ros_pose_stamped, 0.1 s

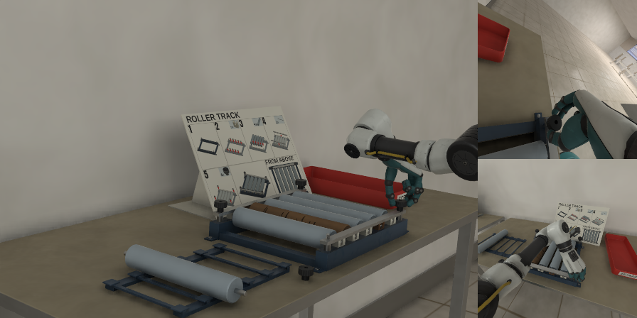R 412 -604 90, 0 0 -100, -76 -66 0, 28, tips 15 25 124, 24 68 125, 6 67 125, -10 40 66, -21 39 60. Base. Camera 100 1214 532, 38 -90 -19, -92 -40 5
pose: {position: {x: 0.4125, y: -0.6041, z: 0.0898}, orientation: {x: -0.910, y: 0.415, z: 0.001, w: 0.000}}
gripper: {position: 0.0276}
thumb: {thumb_x: 0.0151, thumb_y: 0.0250, thumb_z: 0.1244}
index: {index_x: 0.0238, index_y: 0.0676, index_z: 0.1251}
middle: {middle_x: 0.0062, middle_y: 0.0675, middle_z: 0.1252}
ring: {ring_x: -0.0098, ring_y: 0.0400, ring_z: 0.0659}
little: {little_x: -0.0211, little_y: 0.0393, little_z: 0.0597}
base: {forward: 0.0000, left: 0.0000, turn_left: 0.000}

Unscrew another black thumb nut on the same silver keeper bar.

pose: {position: {x: 0.4128, y: -0.6038, z: 0.0897}, orientation: {x: -0.910, y: 0.414, z: 0.001, w: 0.000}}
gripper: {position: 0.0095}
thumb: {thumb_x: 0.0181, thumb_y: 0.0528, thumb_z: 0.1154}
index: {index_x: 0.0216, index_y: 0.0517, index_z: 0.1211}
middle: {middle_x: 0.0052, middle_y: 0.0554, middle_z: 0.1204}
ring: {ring_x: -0.0098, ring_y: 0.0400, ring_z: 0.0629}
little: {little_x: -0.0211, little_y: 0.0393, little_z: 0.0567}
base: {forward: 0.0000, left: 0.0002, turn_left: 0.000}
